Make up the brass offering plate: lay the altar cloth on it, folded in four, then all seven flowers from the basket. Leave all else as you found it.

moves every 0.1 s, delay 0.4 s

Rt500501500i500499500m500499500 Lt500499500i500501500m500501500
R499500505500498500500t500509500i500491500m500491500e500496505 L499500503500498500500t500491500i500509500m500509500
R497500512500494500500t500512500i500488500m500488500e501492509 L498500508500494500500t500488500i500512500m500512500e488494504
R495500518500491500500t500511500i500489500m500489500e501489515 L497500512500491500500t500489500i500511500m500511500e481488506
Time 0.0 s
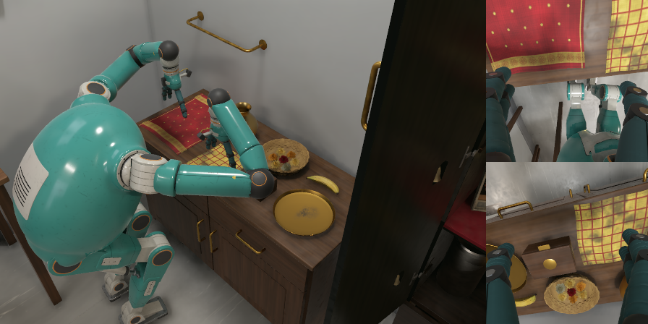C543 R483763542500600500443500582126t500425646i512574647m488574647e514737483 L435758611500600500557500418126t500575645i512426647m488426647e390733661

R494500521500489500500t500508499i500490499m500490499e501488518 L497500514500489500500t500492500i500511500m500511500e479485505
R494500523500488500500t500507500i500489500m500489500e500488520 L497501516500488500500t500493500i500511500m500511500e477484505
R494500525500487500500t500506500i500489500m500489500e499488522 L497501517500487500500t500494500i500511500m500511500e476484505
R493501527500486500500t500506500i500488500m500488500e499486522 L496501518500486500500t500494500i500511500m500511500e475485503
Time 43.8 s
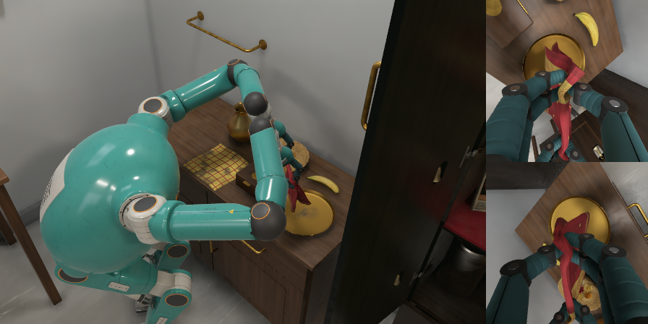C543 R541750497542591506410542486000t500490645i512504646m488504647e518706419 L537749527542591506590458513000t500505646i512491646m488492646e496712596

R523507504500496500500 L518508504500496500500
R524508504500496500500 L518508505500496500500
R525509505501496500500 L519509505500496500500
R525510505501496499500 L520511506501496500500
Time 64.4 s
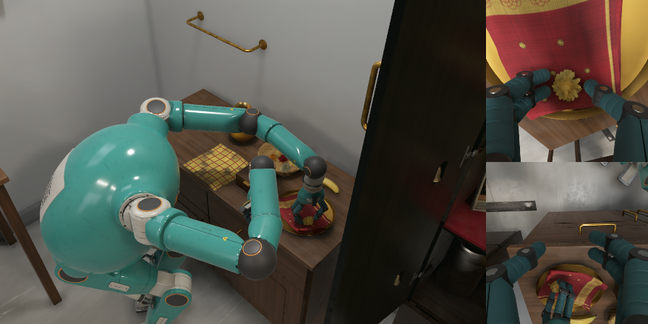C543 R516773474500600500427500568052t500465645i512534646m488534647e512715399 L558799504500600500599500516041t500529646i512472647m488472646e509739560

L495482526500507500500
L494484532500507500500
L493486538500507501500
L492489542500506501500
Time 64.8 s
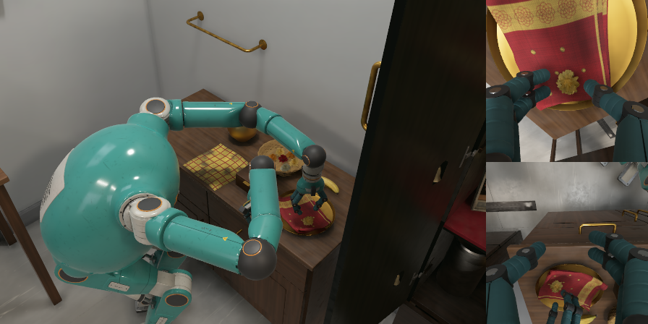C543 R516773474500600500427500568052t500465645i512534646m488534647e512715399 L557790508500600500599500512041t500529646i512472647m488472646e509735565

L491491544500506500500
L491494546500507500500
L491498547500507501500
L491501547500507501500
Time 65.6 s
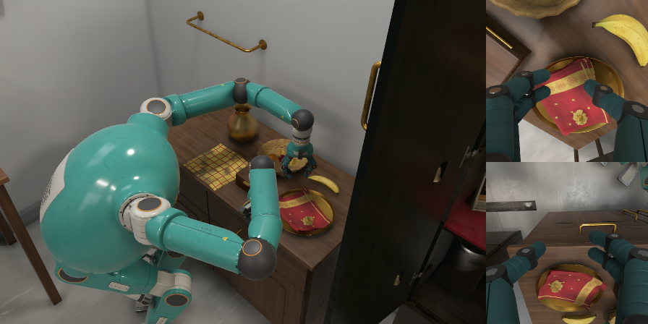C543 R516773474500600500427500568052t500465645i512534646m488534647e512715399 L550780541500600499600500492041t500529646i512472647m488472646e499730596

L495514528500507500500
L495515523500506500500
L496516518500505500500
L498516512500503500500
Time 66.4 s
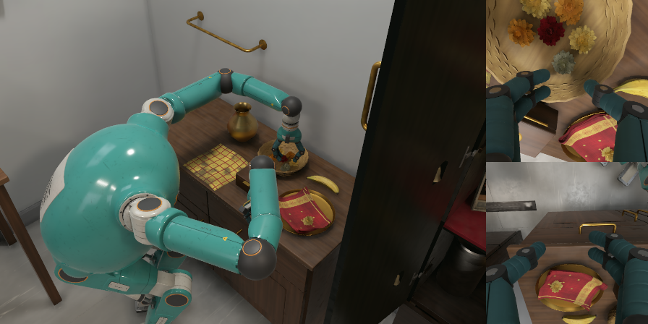C543 R516773474500600500427500568052t500465645i512534646m488534647e512715399 L543789570500600499596500473041t500529646i512472647m488472646e484733615

hold
hold
L500504500e500498500
L500508501
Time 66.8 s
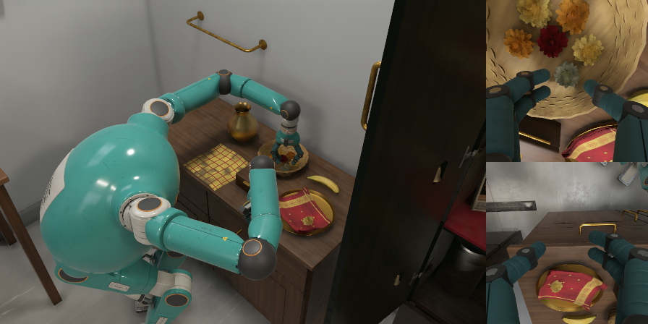C543 R516773474500600500427500568052t500465645i512534646m488534647e512715399 L543795572500600500596500472041t500529646i512472647m488472646e482735616

L500511501
L500512501
L500511500
L500509500
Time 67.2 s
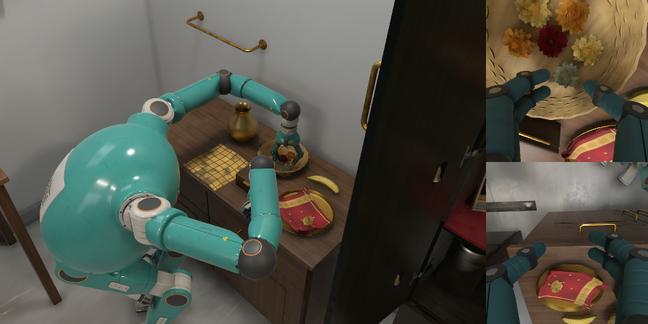C543 R516773474500600500427500568052t500465645i512534646m488534647e512715399 L543795572500600500596500472041t500529646i512472647m488472646e483735616

L500505500
hold
hold
Lt500496500i500504500m500504500
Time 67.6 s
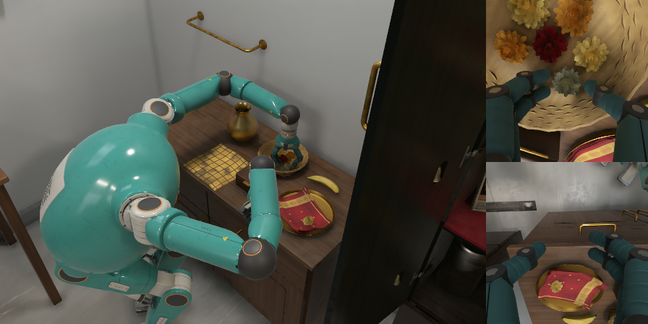C543 R516773474500600500427500568052t500465645i512534646m488534647e512715399 L543799573500600500596500473041t500529646i512472647m488472646e482736616

Lt500495500i500505500m500505500
Lt500495500i500505500
Lt500495500i500505500m500505500
Lt500495500i500505500m500505500
Lt500495500i500505500m500505500
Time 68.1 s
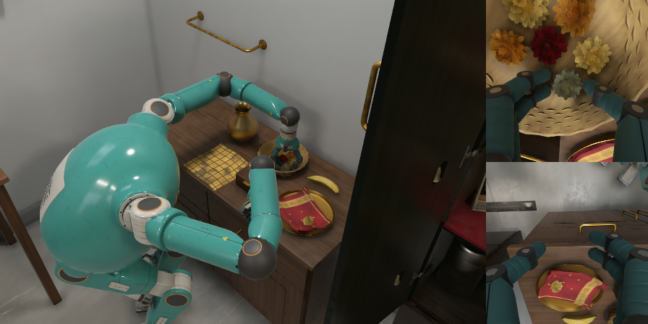C543 R516773474500600500427500568052t500465645i512534646m488534647e512715399 L543801573500600500596500473037t500528645i512473647m488474646e482737616

Lt500501500i500505500m500499500
Lt500498499i500501499m500502499
Lt500494498i500503499m500504499
Lt500494498i500501499m500503499
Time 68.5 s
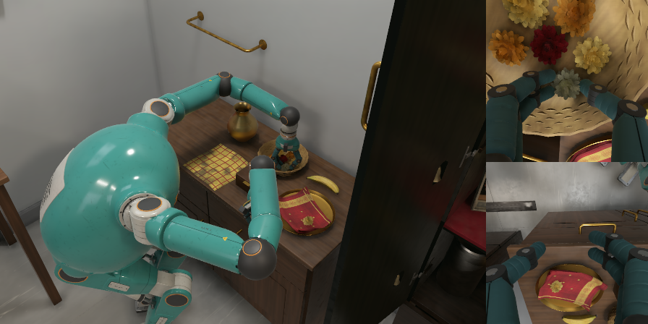C543 R516773474500600500427500568052t500465645i512534646m488534647e512715399 L543801573500600500596500473027t500523646i512479647m488478647e482737616

hold
Lt500496499m500503499
Lt500497499i500503499m500504499
hold
hold
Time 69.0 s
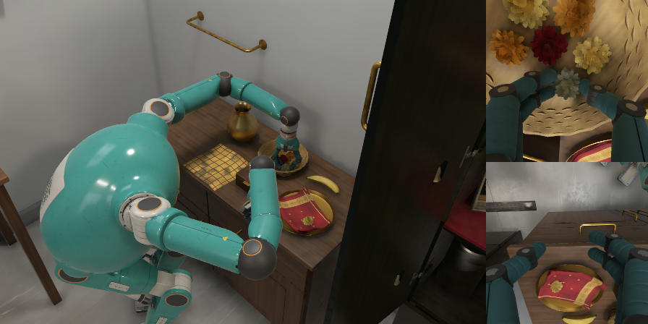C543 R516773474500600500427500568052t500465645i512534646m488534647e512715399 L543801573500600500596500473026t500522645i512480647m488478647e482737616

L500493499
L501485498
L502480496
L502480493
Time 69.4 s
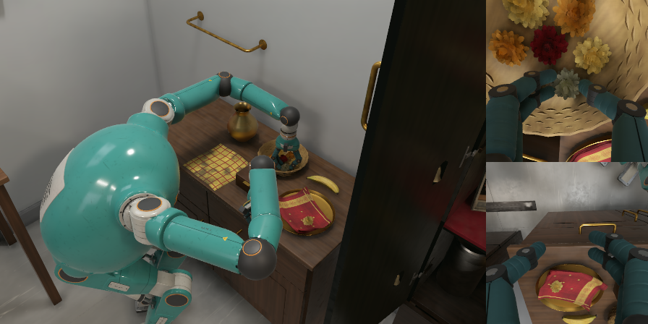C543 R516773474500600500427500568052t500465645i512534646m488534647e512715399 L543801573500600500596500473026t500522645i512480646m488478647e482737616

L503479489
L505479485
L507481481500499500500
L509483477
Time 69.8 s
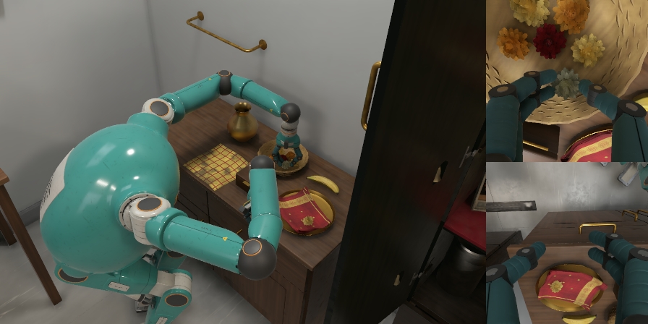C543 R516773474500600500427500568052t500465645i512534646m488534647e512715399 L543796572500600500596500473026t500522645i512480646m488478647e483735616

L510485472500499500500
L510487469
L511490466500499500500
L513493464
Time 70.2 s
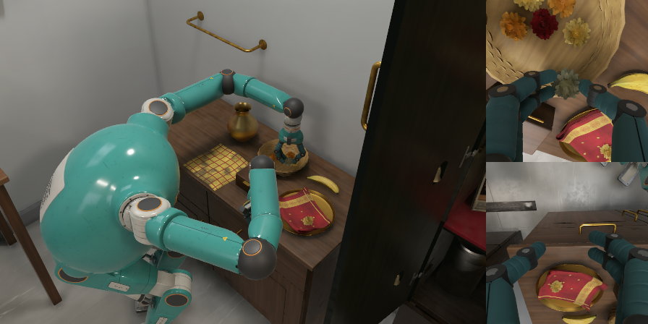C543 R516773474500600500427500568052t500465645i512534646m488534647e512715399 L545787566500600500596500473026t500522645i512480646m488478647e487732612

L513496462
L513499461
L513502461500499499500
L513505463
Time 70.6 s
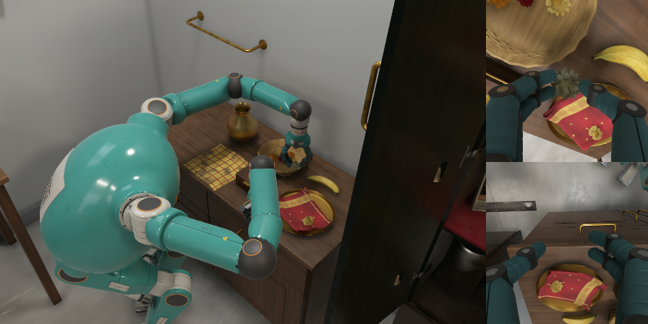C543 R516773474500600500427500568052t500465645i512534646m488534647e512715399 L550781553500600500597500474026t500522645i512480646m488478647e495731602

L513508465500499500500
L511512468
L510514471
L509515475500499499500
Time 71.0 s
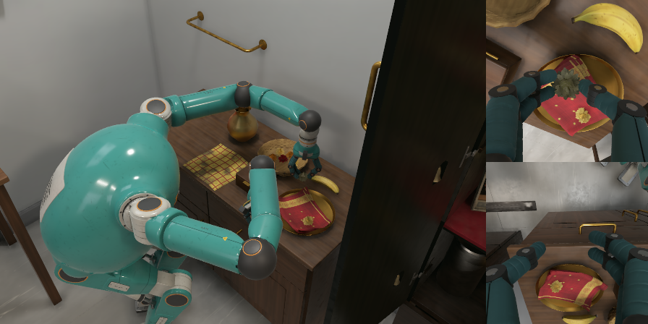C543 R516773474500600500427500568052t500465645i512534646m488534647e512715399 L556781536500600500597500475026t500522645i512480646m488478647e503731588

L507517479
L506519483
L504519488
L503519491
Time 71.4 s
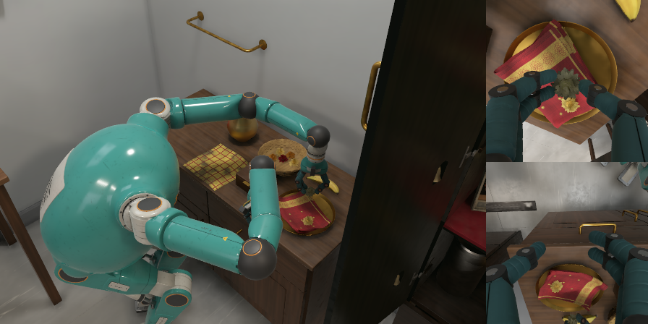C543 R516773474500600500427500568052t500465645i512534646m488534647e512715399 L561785524499600500597501476026t500522645i512480646m488478647e508733573

L502519495
L501517497
L501510499
hold
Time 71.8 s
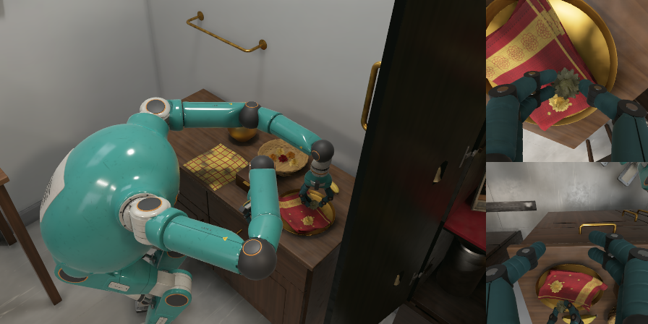C543 R516773474500600500427500568052t500465645i512534646m488534647e512715399 L564793514500600500597500477026t500522645i512480646m488478647e509736564

hold
hold
Lt500498500i500501500m500502500
Lt500501500i500501500m500501500
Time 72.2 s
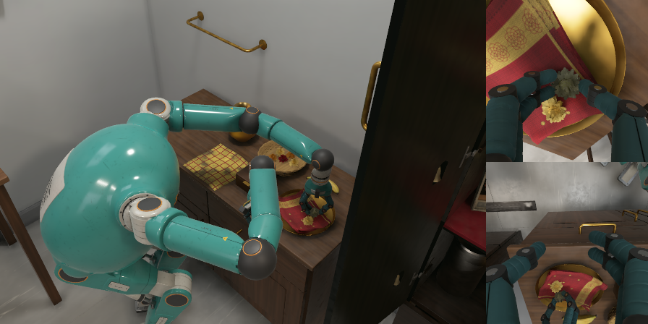C543 R516773474500600500427500568052t500465645i512534646m488534647e512715399 L565800513500600500597500477026t500522645i512480646m488478647e509740562

Lt500502500i500498500m500498500
Lt500503500i500497500m500497500
Lt500504500i500495500m500495500
Lt500505500i500493500m500495500
hold
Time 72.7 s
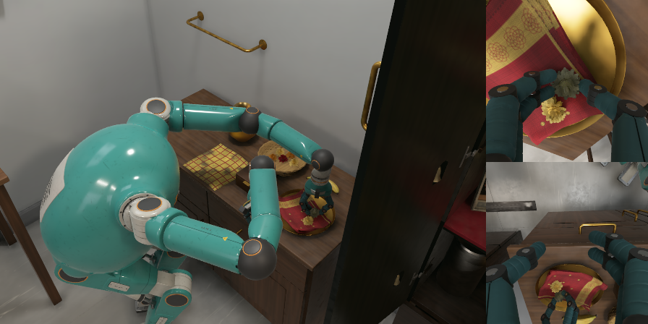C543 R516773474500600500427500568052t500465645i512534646m488534647e512715399 L565800513500600500597500477027t500523646i512480646m488478647e509740562

hold
hold
Lt500501500
hold
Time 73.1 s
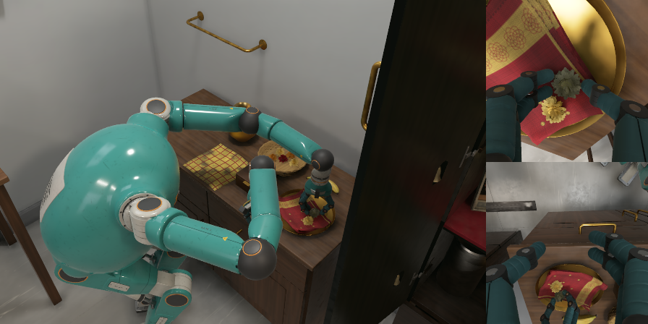C543 R516773474500600500427500568052t500465645i512534646m488534647e512715399 L565800513500600500597500477036t500527646i512475647m488474647e509740562

hold
L500493501
L500485503500499500500
L499480507500497500500
L498479510500495500500
L497480515500491500500
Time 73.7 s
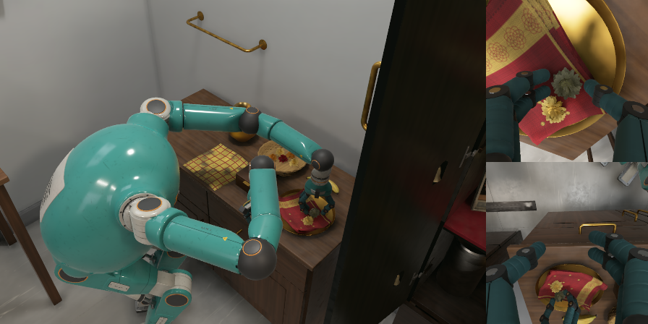C543 R516773474500600500427500568052t500465645i512534646m488534647e512715399 L565800513500600500597500477041t500530646i512472647m488472647e509740562

L496481520500486500500
L495482526500484501500
L495484531500484501500
L494486536500484500500
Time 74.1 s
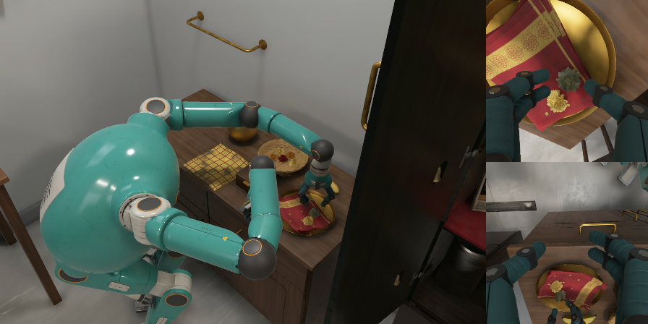C543 R516773474500600500427500568052t500465645i512534646m488534647e512715399 L564791516500600500598500482041t500530646i512472647m488472647e509736565

L493488540500484500500e490491536
L492491543500485501500
L492494545500485501500
L491498546500484500500
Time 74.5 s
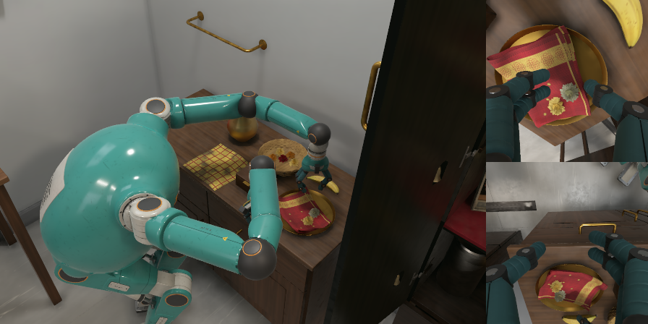C543 R516773474500600500427500568052t500465645i512534646m488534647e512715399 L562784528500600500600500506041t500530646i512472647m488472647e507732576

L491501546500484500500
L492504544500484501500
L493507542500484501500
L493509538500485500500
